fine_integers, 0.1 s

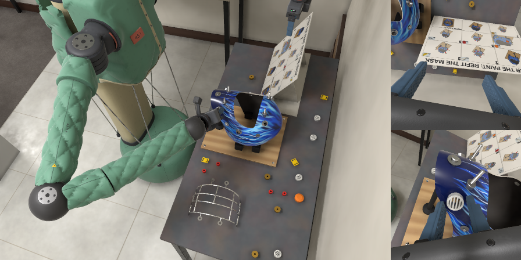R 540 -146 960, 6 83 -56, 78 31 54, 33. L 711 220 1152, 0 0 -100, 0 100 0, 89. Base. Camera 881 -821 2044, -30 44 -85, 90 43 -10
53963,-14640,96013,-11224,-22300,-12210,3324,71105,21971,115198,60,-31393,-36,8922,0,0,0

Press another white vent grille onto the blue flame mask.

54501,-17789,97888,-11279,-22399,-12103,4369,73846,20778,113929,1667,-31399,154,5997,0,0,0
